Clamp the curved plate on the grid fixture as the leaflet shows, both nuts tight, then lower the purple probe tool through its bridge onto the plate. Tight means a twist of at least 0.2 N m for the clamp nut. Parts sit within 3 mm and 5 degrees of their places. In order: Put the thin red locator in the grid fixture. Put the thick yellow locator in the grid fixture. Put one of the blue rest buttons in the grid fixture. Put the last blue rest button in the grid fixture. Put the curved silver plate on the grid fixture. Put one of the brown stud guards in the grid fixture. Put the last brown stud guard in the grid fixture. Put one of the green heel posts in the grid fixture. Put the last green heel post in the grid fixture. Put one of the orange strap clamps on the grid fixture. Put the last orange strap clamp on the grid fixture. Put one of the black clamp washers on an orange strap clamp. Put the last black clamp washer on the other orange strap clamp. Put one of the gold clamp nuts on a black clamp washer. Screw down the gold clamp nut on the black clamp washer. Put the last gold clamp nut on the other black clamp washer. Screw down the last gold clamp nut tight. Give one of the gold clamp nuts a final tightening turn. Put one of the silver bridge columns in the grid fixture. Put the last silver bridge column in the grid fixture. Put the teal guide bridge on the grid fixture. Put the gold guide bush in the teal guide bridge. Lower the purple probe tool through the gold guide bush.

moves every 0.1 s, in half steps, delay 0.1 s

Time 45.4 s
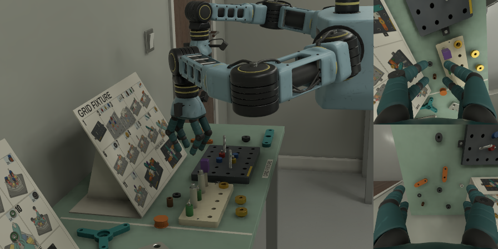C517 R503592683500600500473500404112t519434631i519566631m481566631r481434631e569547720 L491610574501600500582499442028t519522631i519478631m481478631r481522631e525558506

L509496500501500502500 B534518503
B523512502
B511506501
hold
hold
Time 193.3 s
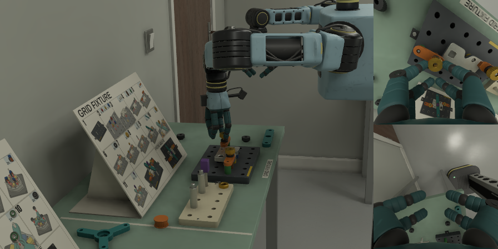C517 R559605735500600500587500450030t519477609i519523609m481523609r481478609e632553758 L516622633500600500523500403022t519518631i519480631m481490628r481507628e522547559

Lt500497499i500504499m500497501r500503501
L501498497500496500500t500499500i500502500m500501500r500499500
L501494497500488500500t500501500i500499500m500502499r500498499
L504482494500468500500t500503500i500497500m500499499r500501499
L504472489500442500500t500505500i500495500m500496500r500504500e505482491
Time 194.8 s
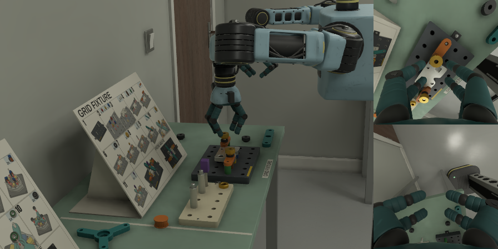C517 R559605735500600500587500450030t519477609i519523609m481523609r481478609e632553758 L522618630500600500591500543037t519527631i519473631m481474631r481526631e523543556

L515498517500344500500
L510498520500344500500
L504500522500344500500e494494525
L500500522500344500500e495490527
L495500522501344502500
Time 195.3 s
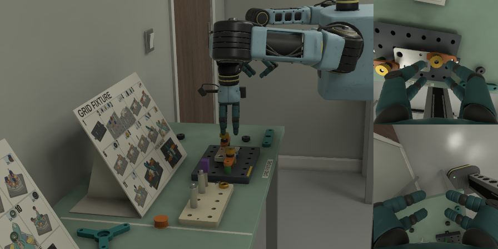C517 R559605735500600500587500450030t519477609i519523609m481523609r481478609e632553758 L525618634500600499502501600037t519527631i519473631m481474631r481526631e522542561

L489498519501344502500
L485498516501346502500
L481498511500346500500
L478500506500344500500e499494512
L477500502500344500500e500492504
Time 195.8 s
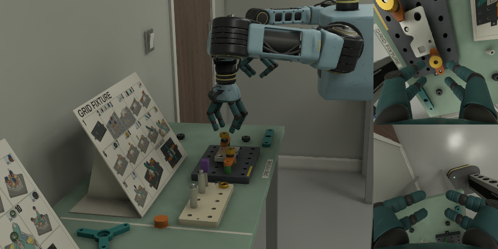C517 R559605736500600500587500450030t519477609i519523609m481523609r481478609e632553758 L522618638500600500412500547037t519527631i519473631m481474631r481526631e521541565

L478500495501344502500e502488504
L478498491501344502500
L481498485500344500500
L482498482500348500500
L487500482500364500500
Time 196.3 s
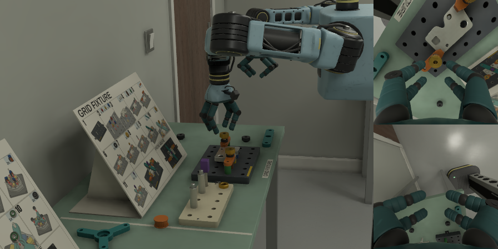C517 R559605736500600500587500450030t519477609i519523609m481523609r481478609e632553758 L518618638500600500418500442037t519527631i519473631m481474631r481526631e522539565

L492500484500390500500
L497500488500428500500
hold
hold
hold
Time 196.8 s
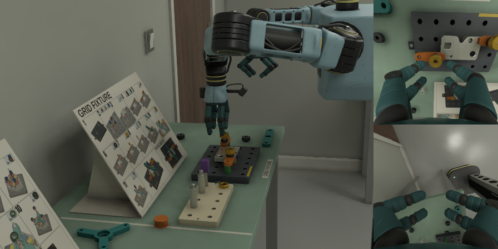C517 R559605735500600500587500450030t519477609i519523609m481523609r481478609e632553758 L516618635500600500476500403037t519527631i519473631m481474631r481526631e522539563

hold
hold
Lt500487499i500511500m500511500r500489500
hold
Lt500494500i500511500m500510500r500490500
Lt500497500i500504500
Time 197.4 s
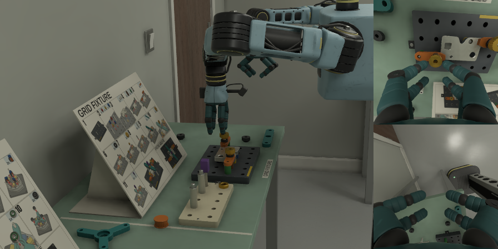C517 R559605736500600500587500450030t519477609i519523609m481523609r481478609e632553758 L516618635500600500478500403021t519517631i519480631m481481631r481520631e522539563

hold
Lt500494499i500506498m500507498r500493498
Lt500498499i500503499m500503499r500497499
Lt500495498i500509497m500509497r500491497
Lt500502501i500498501m500497501r500503501
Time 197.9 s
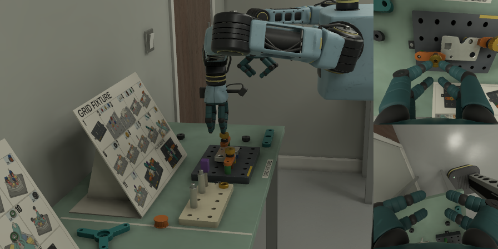C517 R559605736500600500587500450030t519477609i519523609m481523609r481478609e632553758 L516618635500600500478500403009t519512630i519487630m481488630r481512630e522539563

hold
L501504497i500496502m500495502r500505502
L501510497
L502514499501502502500
L502514499501508502500
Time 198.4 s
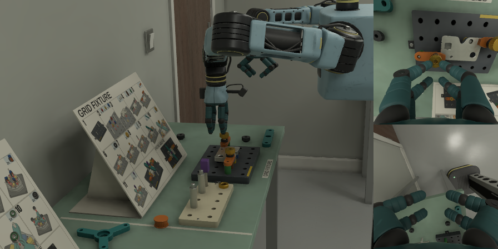C517 R559605736500600500587500450030t519477609i519523609m481523609r481478609e632553758 L515619635500600500478500403011t519514631i519486631m481486631r481514631e522539563

L504510500500524500500
L504510505500548500500
L509510509500582500500i500499501e497504512
L512510512500614500500e496506515
L518510514500638500500e496506515
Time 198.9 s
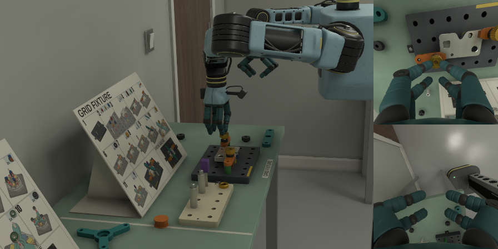C517 R559605736500600500587500450030t519477609i519523609m481523609r481478609e632553758 L516619637500600500456500410011t519514631i519487630m481486631r481514631e522540564

L523510511500652500500i500498501e496508511
L525510506500656500500
L527510500502658499500
L527510496502658499500
L526510490502658499500i500498502
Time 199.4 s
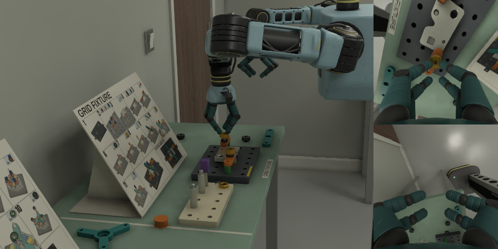C517 R559605736500600500587500450030t519477609i519523609m481523609r481478609e632553758 L520619639500600499400500491011t519514631i519487630m481486631r481514631e521541567

L525510483502658499500e501506488
L521510479502658499500
L516510474502658499500
L511510472502658499500i500497502
L504510471500658500500
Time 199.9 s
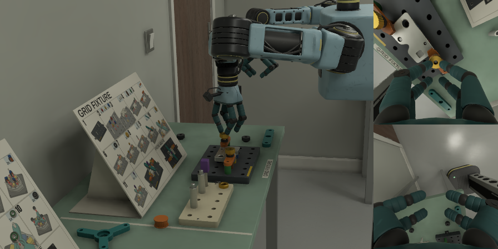C517 R559605736500600500587500450030t519477609i519523609m481523609r481478609e632553758 L524619637500600500448500585011t519514631i519487631m481486631r481514631e521542564

L499510471499656498500e504506476
L493510472499656498500e505504478
L490510474499658498500i500496502e505504478
L484510477499658498500e505506482
L480510481499658498500e504508480
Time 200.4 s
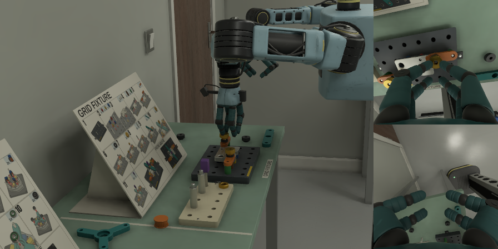C517 R559605735500600500587500450030t519477609i519523609m481523609r481478609e632553758 L524619632499600500553501585011t519514631i519487631m481486631r481514631e523542559

L478510486499658498500e502510490
L476510492499658498500e500510496
L475510499499658498500e497512504
L475510503497658499500i500495502e495512509
L478510509497656499500e494506516
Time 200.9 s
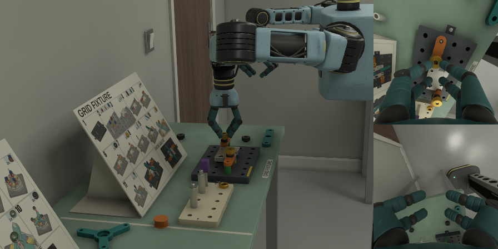C517 R559605735500600500587500450030t519477609i519523609m481523609r481478609e632553758 L520619630500600501600501490011t519514631i519487631m481486631r481514631e523543556

L482510513498656501500
L485510516498642501500
L491508513498616501500i500494502
L495502509498582501500t499500501
L498494505498548501500
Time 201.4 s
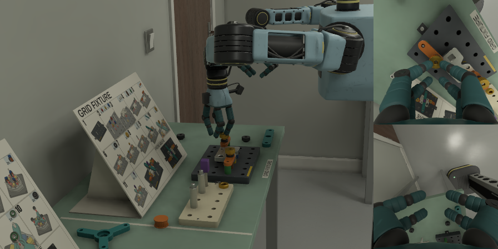C517 R559605735500600500587500450030t519477609i519523609m481523609r481478609e632553758 L516620632500600501543500410011t519514631i519487631m481486631r481514631e522544559

L502490499498510501500
L504490494500470500500
L509490487501430502500t501500499i500502499
L512494483501390502500i500504499e505490487
L515498481500364500500e506488484
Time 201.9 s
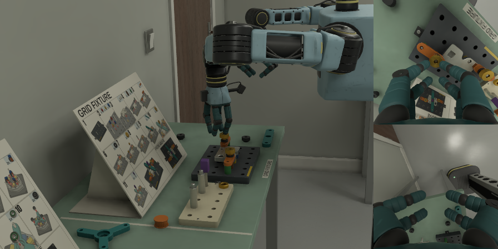C517 R559605736500600500587500450030t519477609i519523609m481523609r481478609e632554758 L516618633500600500540500408016t518514632i519482633m481486631r481514631e522544558

L521500483500350500500i500502499e505488491
L523500487500346500500e504494489
L525500492500344500500e502494499
L525498497500344500500e501494502
L526500503500342500500e499492507
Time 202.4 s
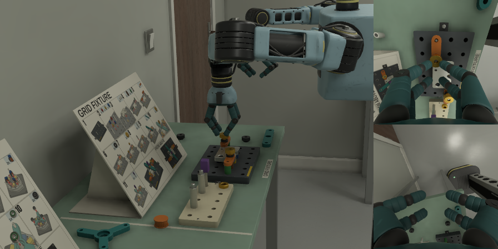C517 R559605736500600500587500450030t519477609i519523609m481523609r481478609e632553758 L520618630500600500599500486012t519514631i519486631m481486631r481514631e523542556

L525500506500342500500e498492514
L521500512500342500500e496492515
L519500515500344500500e495494522
L514500520500344500500e494494525
L509500522500344500500e494494525
